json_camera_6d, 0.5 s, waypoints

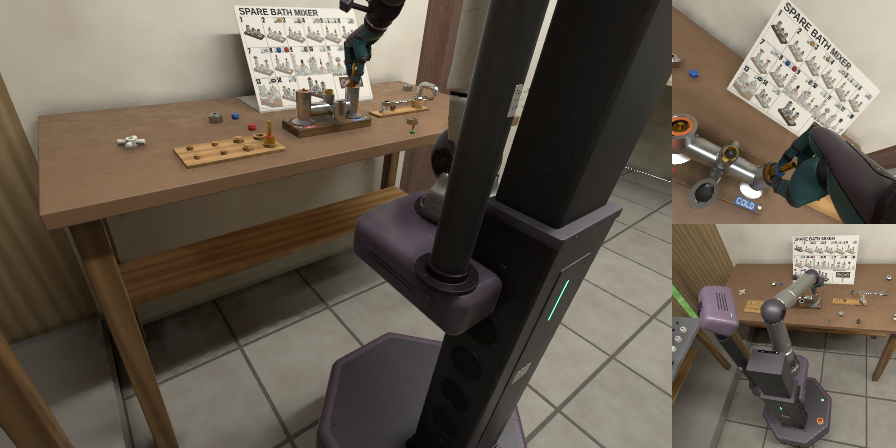R 47 -389 972, -5 84 54, -48 -49 73, 6, tips 15 31 124, 16 60 125, 7 45 63, -10 43 56, -22 42 51. Base. Camera 1151, 5 -84 -53
{"arm": {"position": [0.047, -0.389, 0.972], "rotation": [-0.878, 0.219, -0.427, -0.477, -0.494, 0.727], "gripper": 0.006, "thumb": [0.015, 0.031, 0.124], "index": [0.016, 0.060, 0.125], "middle": [0.007, 0.045, 0.063], "ring": [-0.010, 0.043, 0.056], "little": [-0.022, 0.042, 0.051]}, "base": [0.000, 0.000, 0.000]}

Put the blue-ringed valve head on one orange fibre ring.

{"arm": {"position": [0.047, -0.388, 0.972], "rotation": [-0.878, 0.219, -0.427, -0.477, -0.493, 0.728], "gripper": 0.006, "thumb": [0.001, 0.033, 0.124], "index": [0.029, 0.059, 0.125], "middle": [0.007, 0.045, 0.067], "ring": [-0.010, 0.042, 0.059], "little": [-0.021, 0.041, 0.054]}, "base": [0.000, 0.000, 0.000]}
